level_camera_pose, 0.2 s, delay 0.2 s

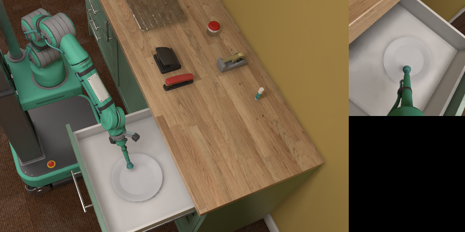R -31 1673 681, 24 93 -27, -32 -18 -93, 40. Camera 2485, 9 87 49, 100 -10 0
R492918420524593473468482407040

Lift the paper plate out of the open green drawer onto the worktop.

R496925417524593473468482407000
